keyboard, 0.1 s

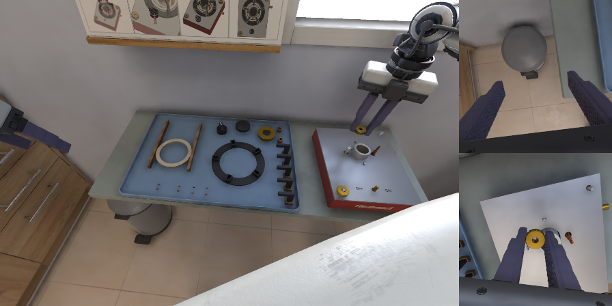R 360 394 396, 0 100 0, 90 0 -43, 26. L -447 372 316, 3 95 31, 99 0 -10, 93. Base. Head -20 52. Camera 516, 0 79 62, 100 0 0

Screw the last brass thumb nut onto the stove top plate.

R> d15 w3 q4 x5
